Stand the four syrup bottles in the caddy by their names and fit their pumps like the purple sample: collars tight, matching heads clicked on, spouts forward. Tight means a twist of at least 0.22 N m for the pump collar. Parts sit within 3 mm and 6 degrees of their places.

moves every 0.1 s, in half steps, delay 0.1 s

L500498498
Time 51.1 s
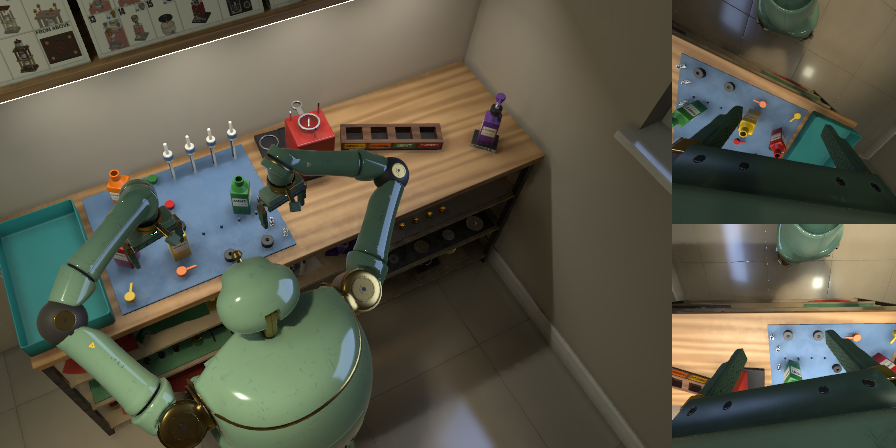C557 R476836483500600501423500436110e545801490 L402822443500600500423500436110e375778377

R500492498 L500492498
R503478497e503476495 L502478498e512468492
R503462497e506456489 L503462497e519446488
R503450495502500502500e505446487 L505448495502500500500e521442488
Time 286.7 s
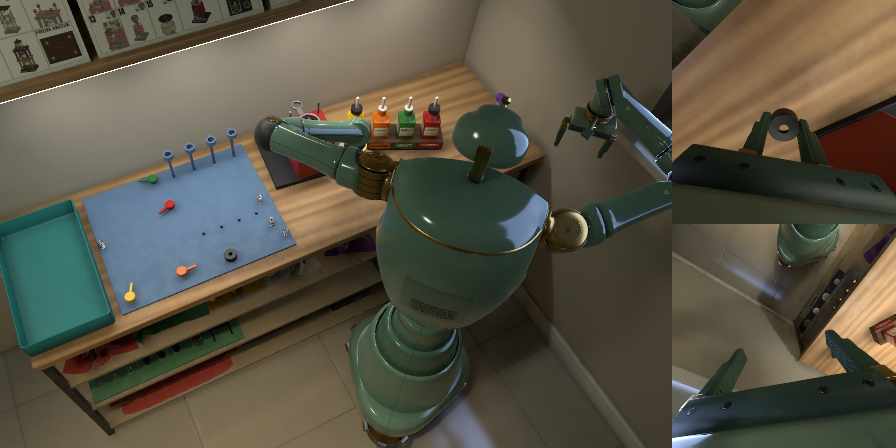C557 R683818530501600500406501533110e723780472 L529893561499600500406499535037e469810533

hold
hold
hold
hold
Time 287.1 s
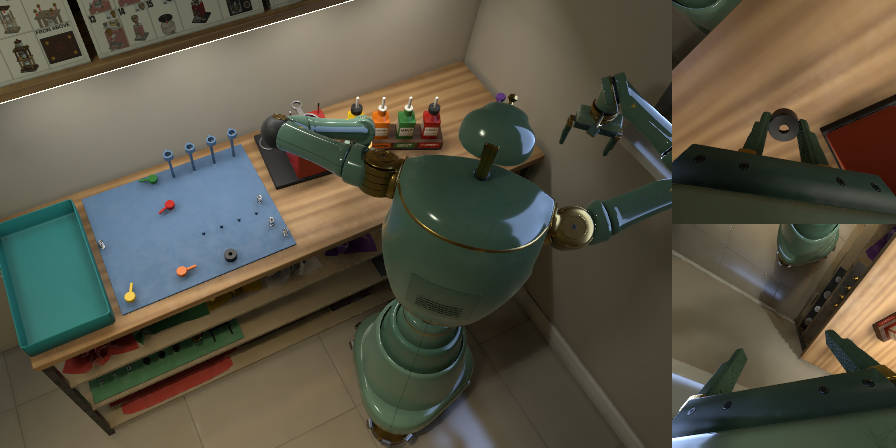C557 R684818531501600500406501533110e724780473 L531893561499600501406499535037e470810533

hold
L503476503500494500500
L510450510500488500500
L529440529500480500500
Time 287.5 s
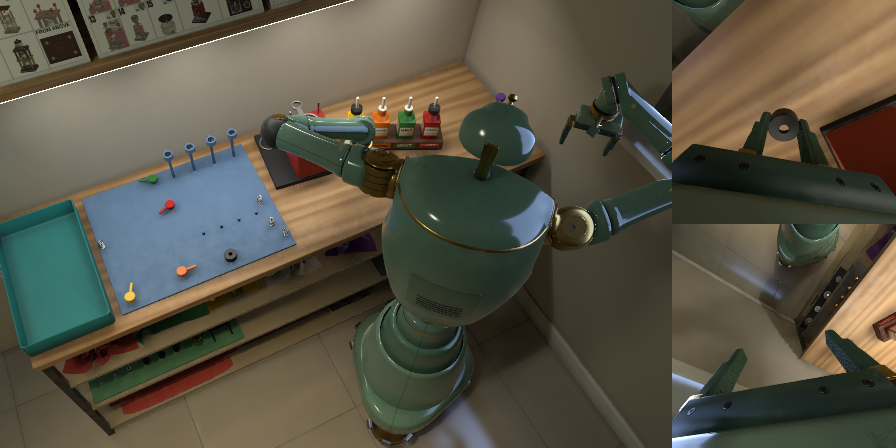C557 R685818531501600500406501533110e724780473 L531889562500600501405499532037e470809533

L547438545500472500500
L558438556500468500500
L559440558500464500500
L559442558500462500500
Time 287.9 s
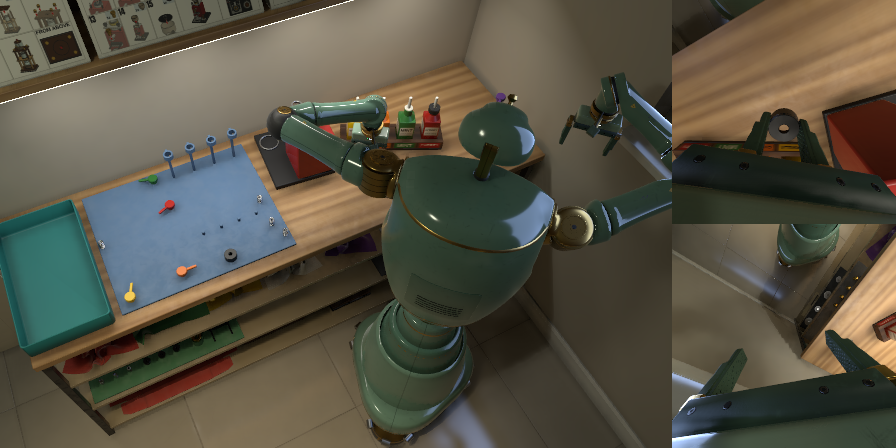C557 R685818531501600500406501533110e724780473 L544873574499600501400499506037e479809545

L559442558500462500500
L559440558500460500500
L561440558500458500500
L561440558500458500500
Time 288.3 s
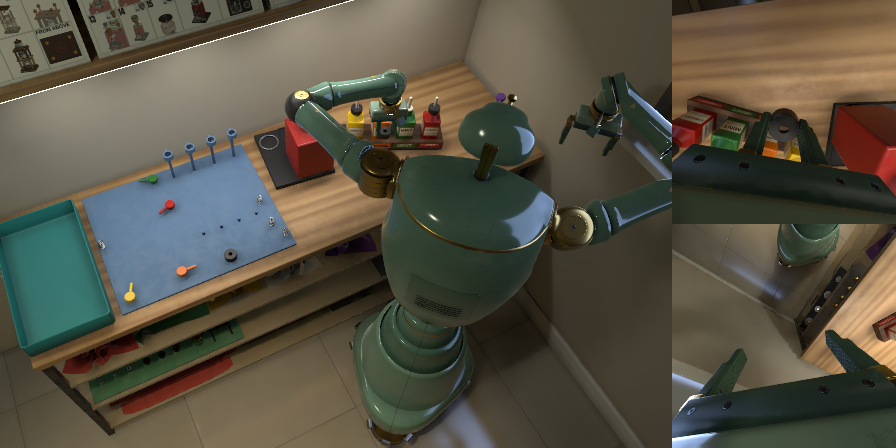C557 R685818531501600500406501533110e724780473 L557860587499600500403499475037e492804557

L558442562502460500500
L553452569502462500500
L544466579502464500500
L530488588502468498500
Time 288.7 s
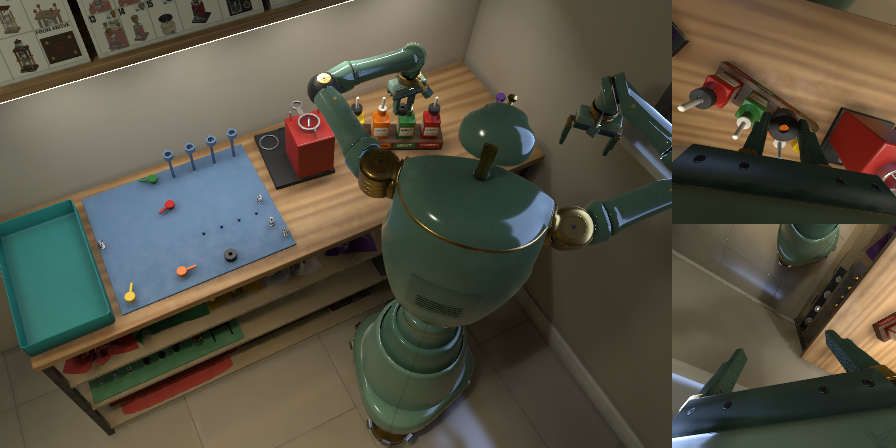C557 R685818531501600500406501533110e724780473 L569850603498600499415498448037e508797566

L517504590502472498500
L509512574502480500500
L505512554502486500500
L500506527
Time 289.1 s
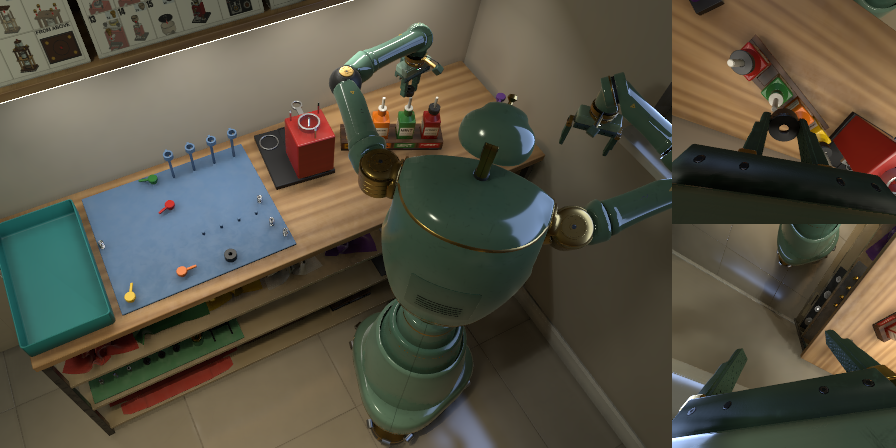C557 R685818531501600500406501533110e724780473 L572851619499600498425498434037e521798570

L496502507
hold
hold
hold
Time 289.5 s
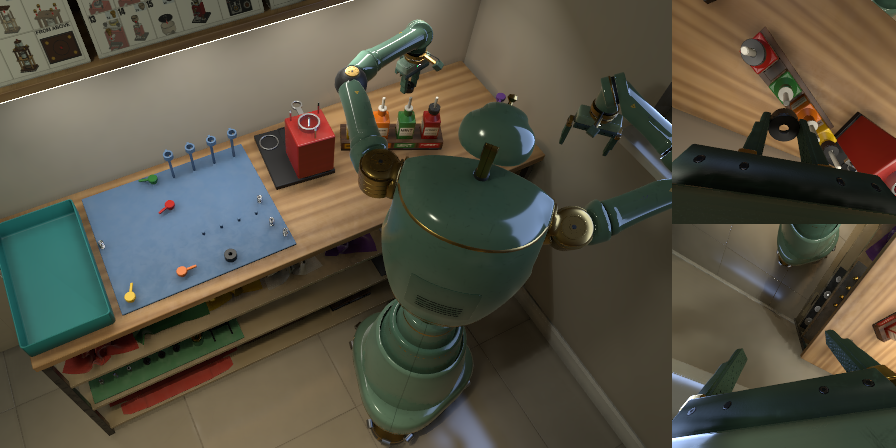C557 R685818531501600500406501533110e724780473 L571852620499600499425499434037e521799570

L508508490
L514516481502500498500
L512522482
L508526490
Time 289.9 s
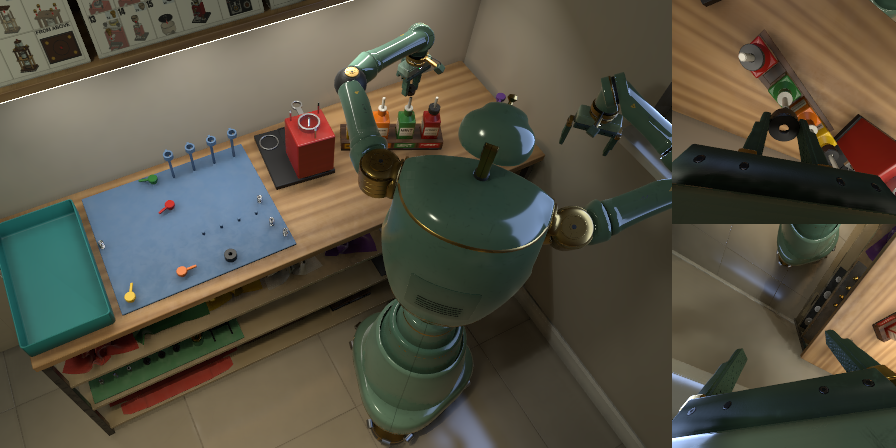C557 R685818531501600500406501533110e724780473 L574855618499600501425500434037e520800569

L505528495
L500526498
L500522498
L500520498
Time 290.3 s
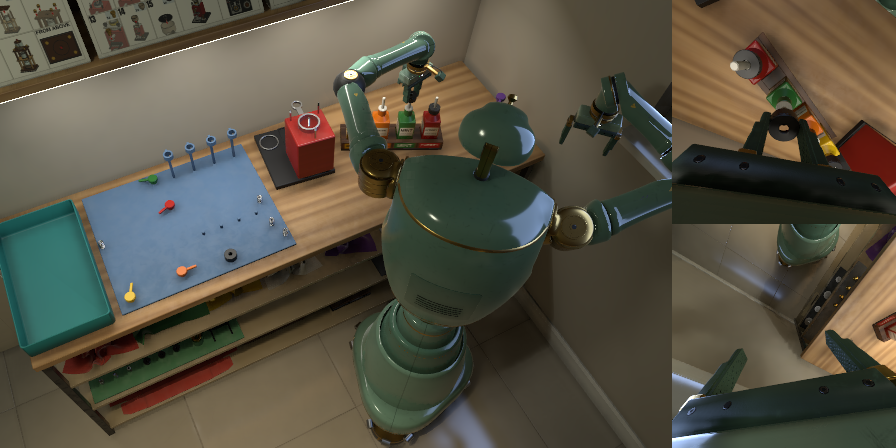C557 R685818531501600500406501533110e724780473 L574861617499600500425500434037e520803570

L500510500
hold
hold
L498518498
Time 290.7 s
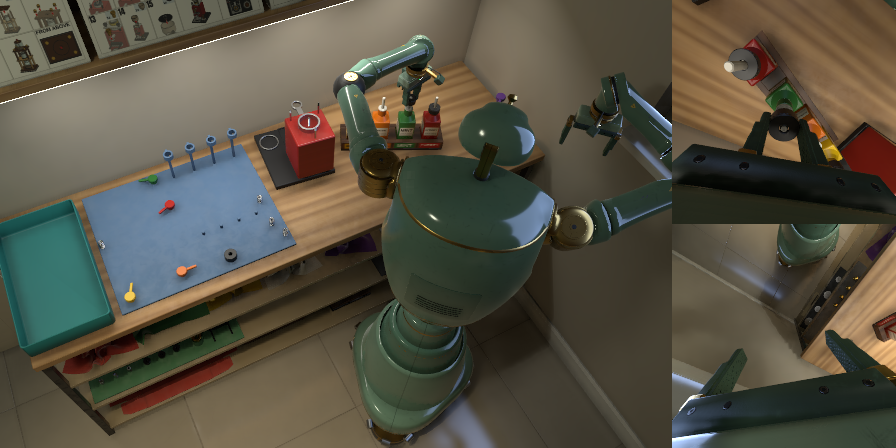C557 R685818531501600500406501533110e724780473 L574862617500600500425500434037e520804570

L498536498
L500540500
L500532500
L500518498
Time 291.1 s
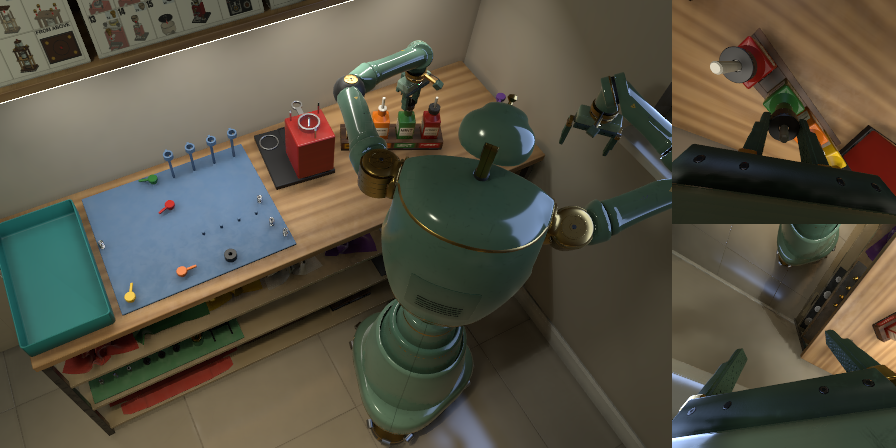C557 R685818531501600500406501533110e724780473 L574870617499600500425500434037e520808570

L498508500
hold
hold
L500500500500500500500
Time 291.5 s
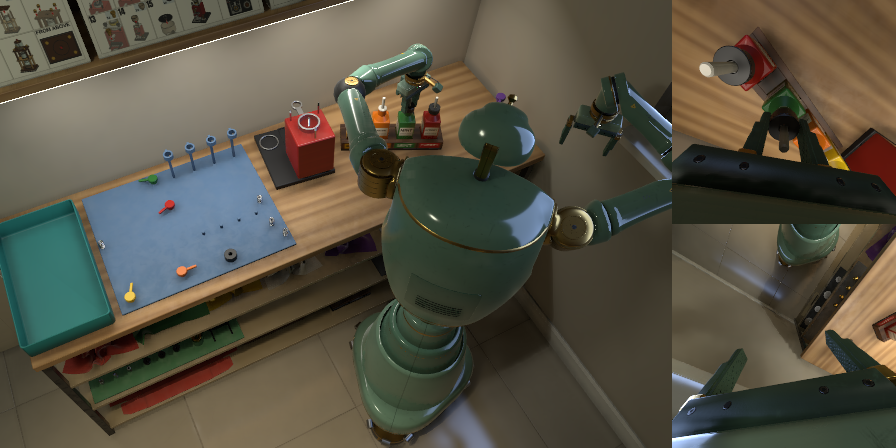C557 R685818531501600500406501533110e724780473 L574871617499600500425499434037e521808570

hold
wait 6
L500500500500504500504
L500500500500530500500
L498500500502562500500
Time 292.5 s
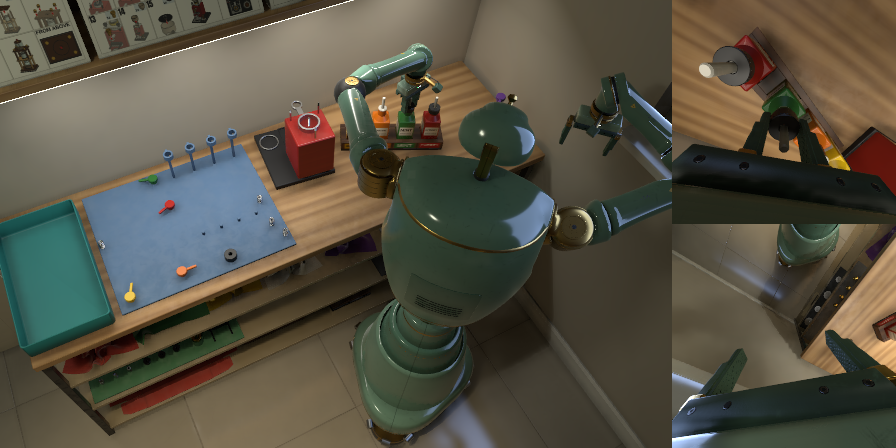C557 R685818531501600500406501533110e724780473 L574871617499600500415499447037e521809570

L498500500500588500500
L500500500500602500500
L500500500502610500500
L500500500500610500500
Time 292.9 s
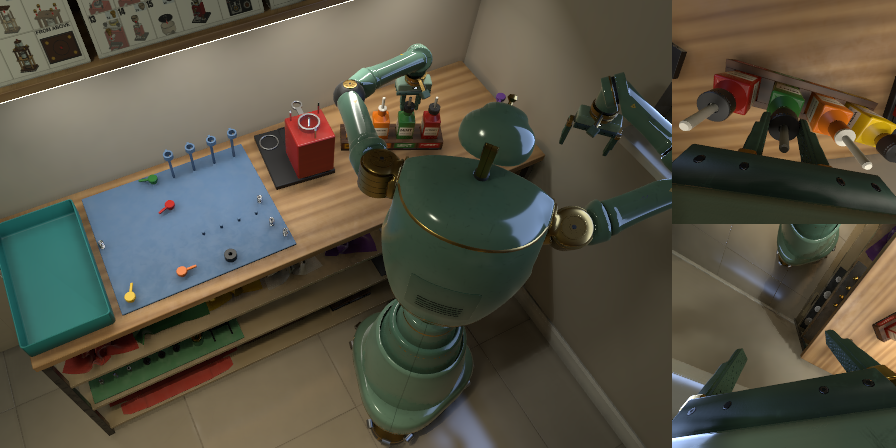C557 R685818531501600500406501533110e724780473 L574871617499600500401499513037e520812569

L500500500500610500500
L500500500502610500500
L498500500502612500500
L500500500500612500500
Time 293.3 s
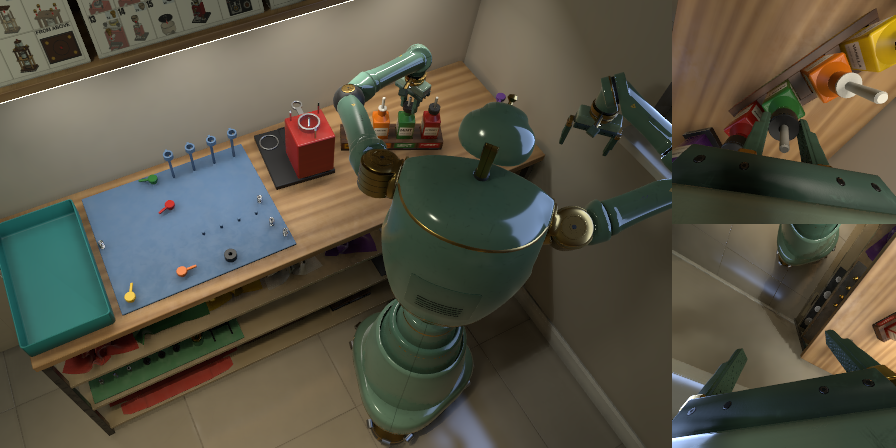C557 R685818531501600500406501533110e724780473 L574871617500600500454500589037e520816569

L500500500500612500500
L500500500502612500500
L500500500502610500500
L500500500500610500500
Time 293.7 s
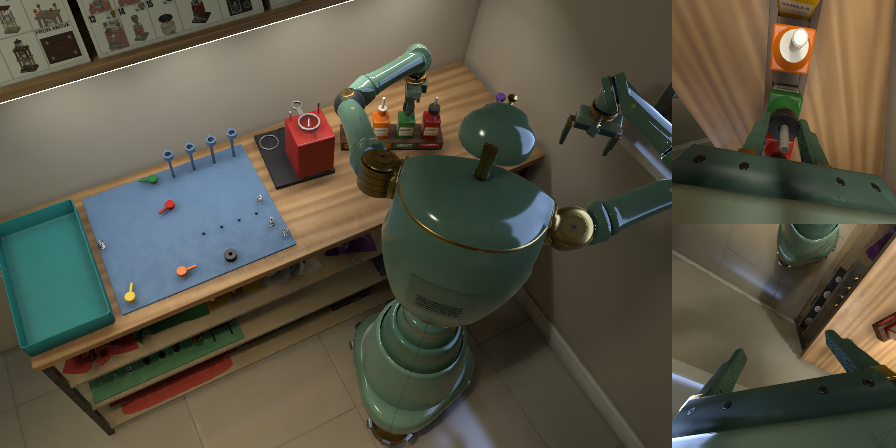C557 R685818531501600500406501533110e724780473 L574871617500600500537500593037e521820568

L500500500500612500500
L500500500502610500500
L498500500502612500500
L498500500502612500500
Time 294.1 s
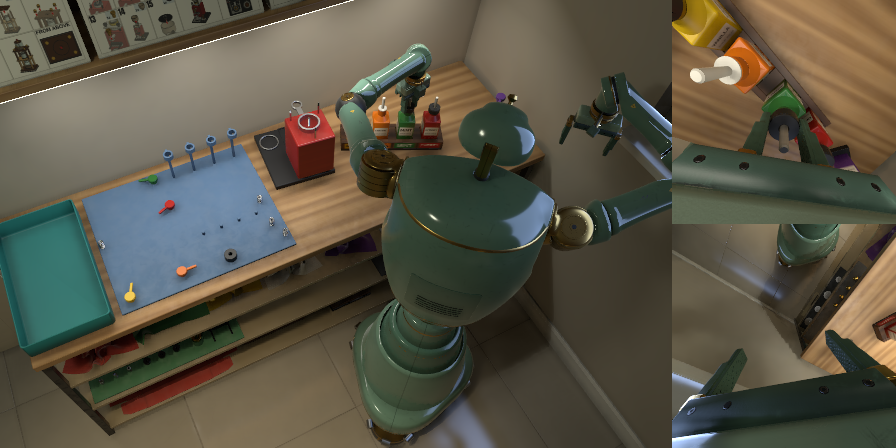C557 R685818531501600500406501533110e724780473 L574871617500600500595500533037e522823567

L500500500500610500500
L500500500500610500500
L500500500502612500500
L500500500502608500500
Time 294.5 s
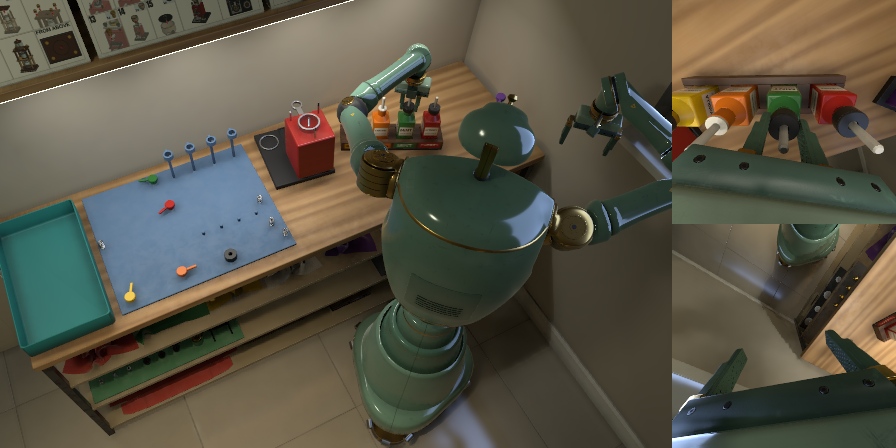C557 R685818531501600500406501533110e724780473 L574871617500600500587500451037e524826567

L498500500502594500500
L498500500500572500515
L500500500500512500512
L500500498500452500500
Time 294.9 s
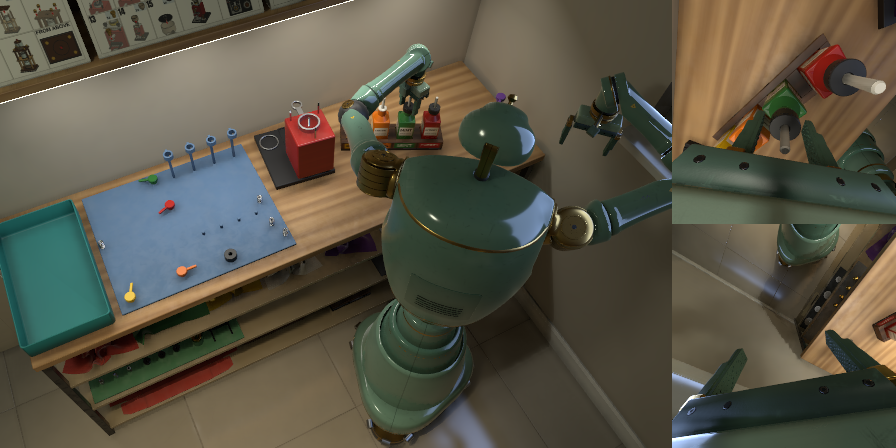C557 R685818531501600500406501533110e724780473 L574872617500600499569500427049e525828566

L500498498500416500500
L500498498500398500500
L500498500500390500500
L498498500500390500500
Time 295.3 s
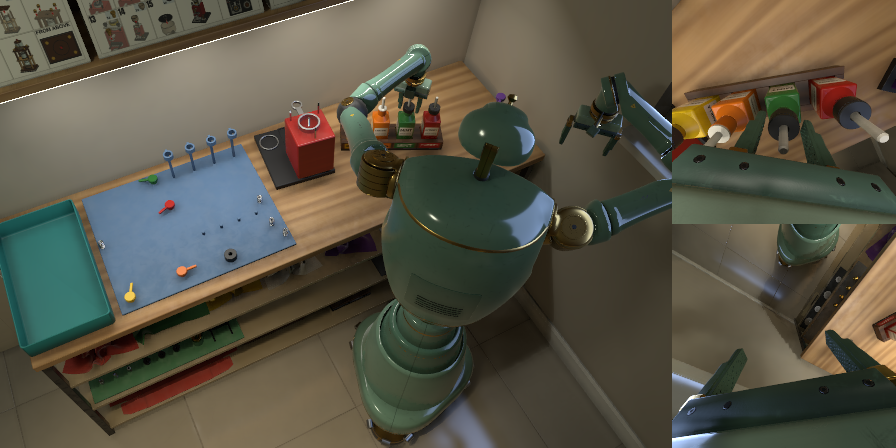C557 R685818531501600500406501533110e724780473 L574871617500600500599500487049e523825567

L498500500500390500500
L500498500500390500500
L500498498500390500500
L500498498500390500500
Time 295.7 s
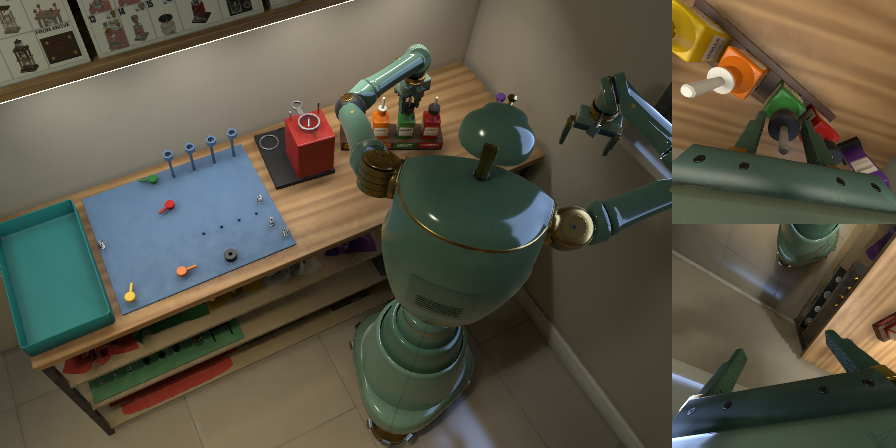C557 R685818531501600500406501533110e724780473 L574871617500600500568500573049e522822568

L500500500498390500500
L498500500498390500500
L498500498500390500500
L500498498500390500500
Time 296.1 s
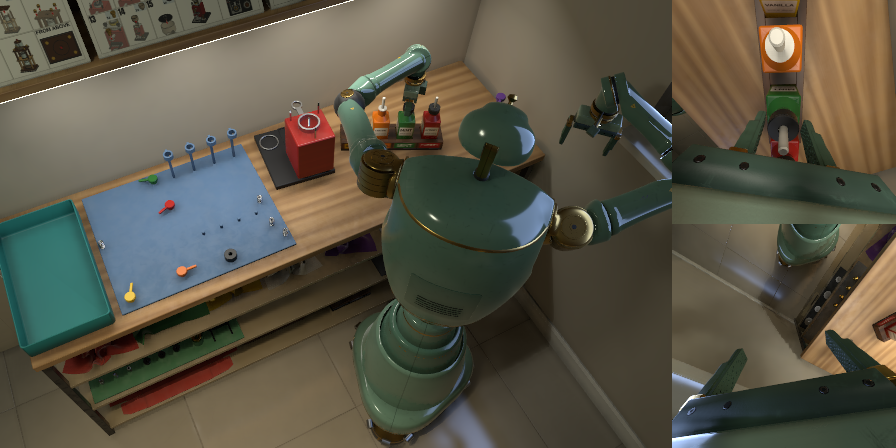C557 R685818531501600500406501533110e724780473 L574872617500600500490500599049e521819568

L500498500500390500500
L500498500500390500500
L500498500500390500500
L498498500500390500500
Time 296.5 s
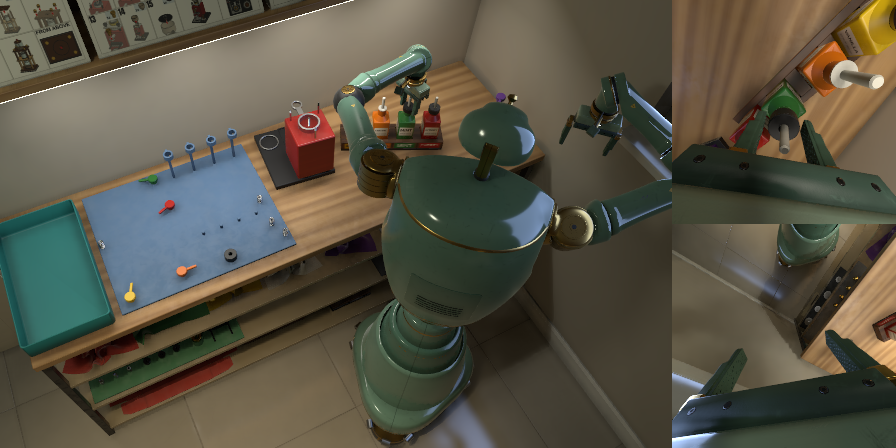C557 R685818531501600500406501533110e724780473 L574871617499600501418499558049e521815569

L498498498500390500500
L500500498500390500500
L500500500500392498500
L500498500500392498500
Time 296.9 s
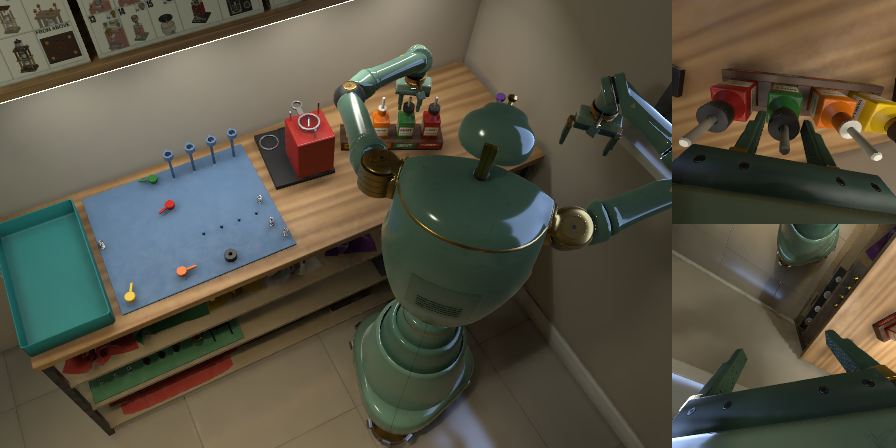C557 R685818531501600500406501533110e724780473 L574871617499600501403500477049e520812569

L498498498500390500500
L500498498500392500500
L500498498500406500500
L500498500500426498500
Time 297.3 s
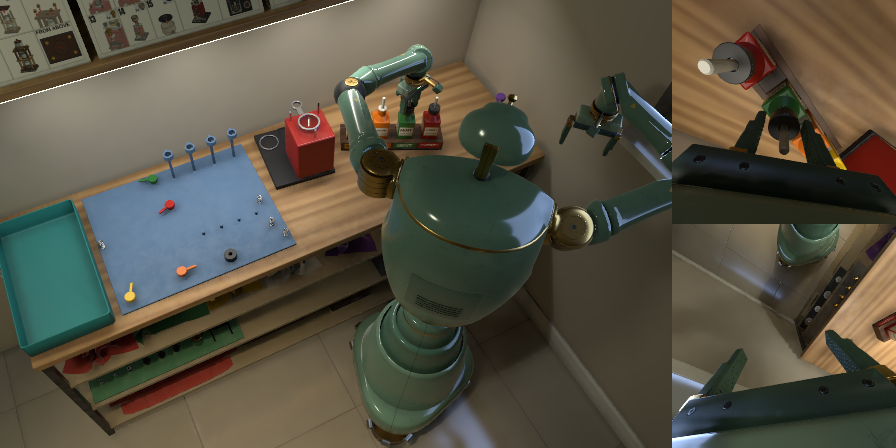C557 R685818531501600500406501533110e724780473 L574871617499600500440499420049e521808570

L498500500500458498500
L498500498500486500500
hold
hold
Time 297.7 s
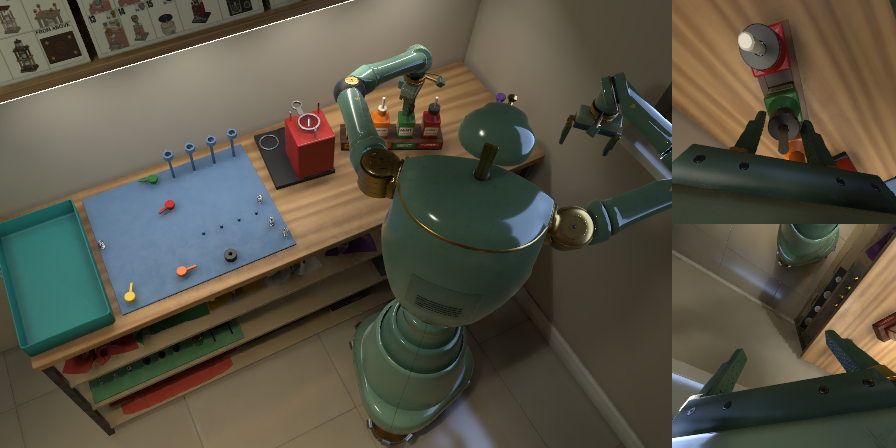C557 R685818531501600500406501533110e724780473 L574871617499600500456500410049e521808570

L500498500500532500482
L500498500500566500500
L500500500500588500500
L500500500500602500500
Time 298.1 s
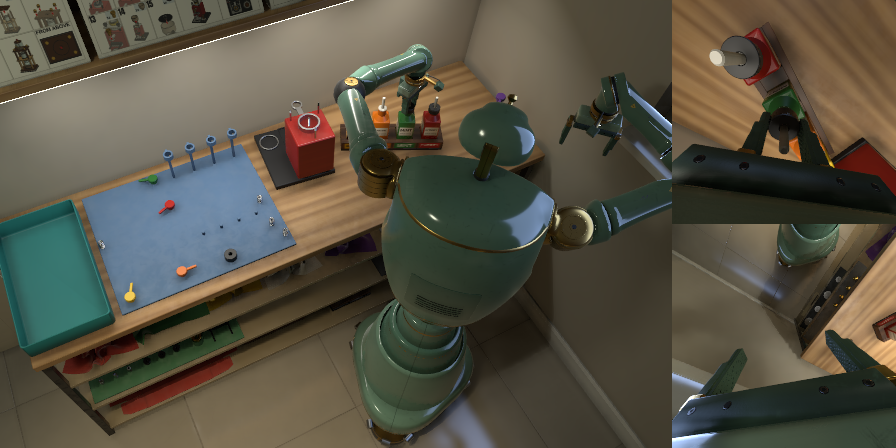C557 R685818531501600500406501533110e724780473 L574871617499600500423500437038e521810569

L500500500500610500500
L500500500500612500492
L500500498500610500500
L498500498500610500500
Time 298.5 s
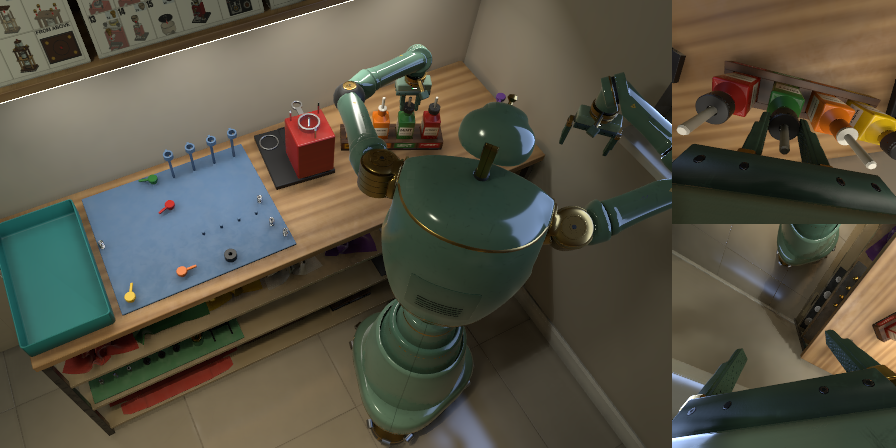C557 R685818531501600500406501533110e724780473 L574871617500600500401500516038e520814569

L498500500500610500500e500510498
L500500500500610500500
L500500498500610500500
L500500498502610500500
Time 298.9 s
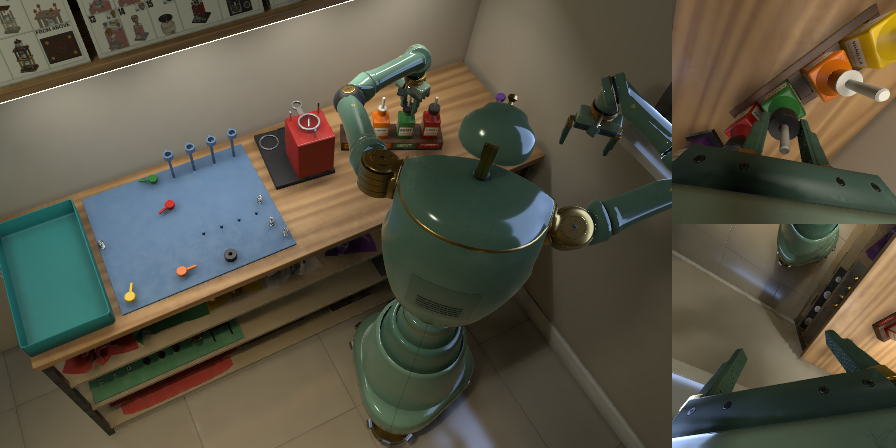C557 R685818531501600500406501533110e724780473 L574872617500600500447500585038e521816568

L500500500502610500500
L498500500500610500500
L498500500500610500500
L500500500502610500500
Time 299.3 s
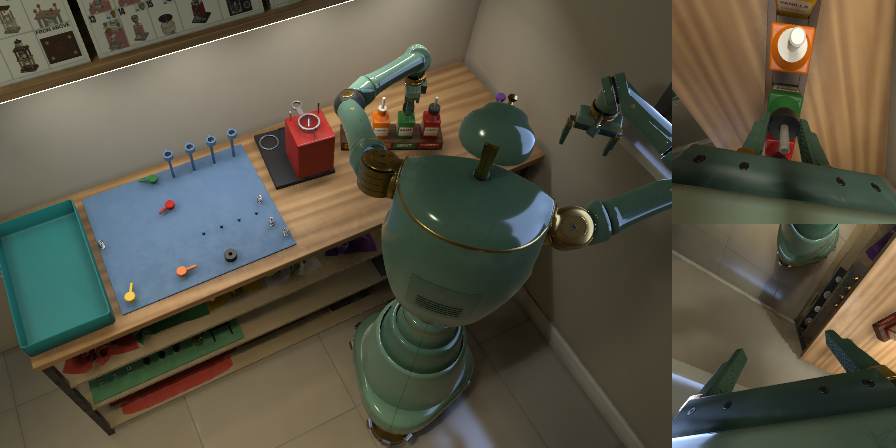C557 R685818531501600500406501533110e724780473 L574872617501600499539500592038e521820568

L500500500502610500500
L500500500502610500500
L500500500502610500500
L498500500502610500500
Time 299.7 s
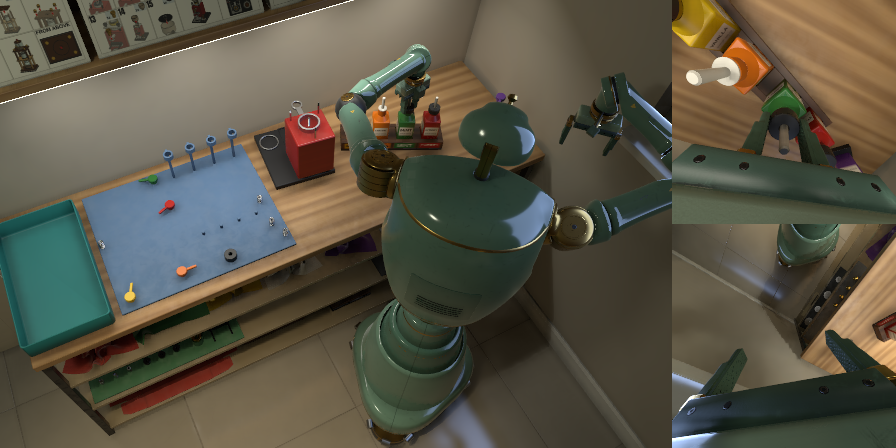C557 R685818531501600500406501533110e724780473 L574872617500600499595500532038e522823567

L498500500500610500500
L500500500500610500500
L500500500502610500500
L500500500502606500500
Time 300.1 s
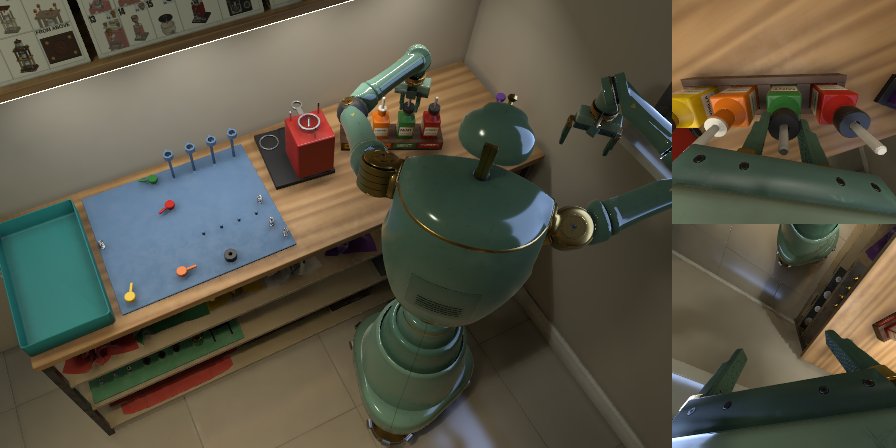C557 R685818531501600500406501533110e724780473 L574872617499600499587500450038e524826567

L498500500500594500500
L500500500500570500515
L500500500502512500511
L500500498500454500500
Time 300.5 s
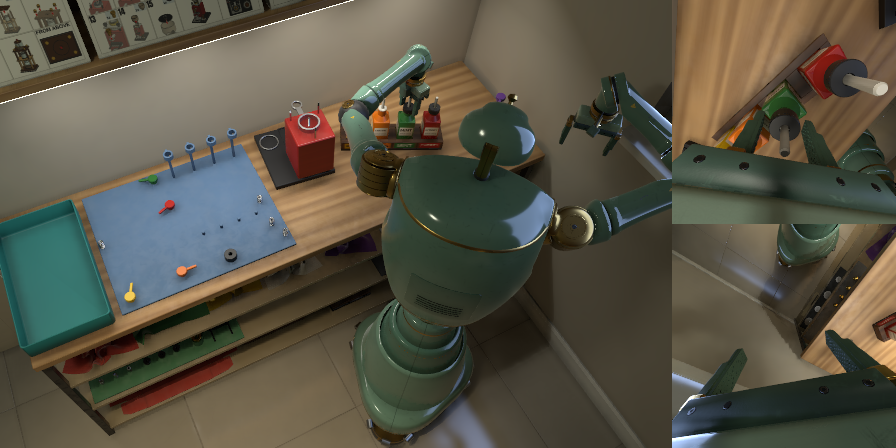C557 R685818531501600500406501533110e724780473 L574872617499600500564500423052e525828566

L498498498500416500500
L500498500500396500500
L500500500500390500500
L500498500500388500500
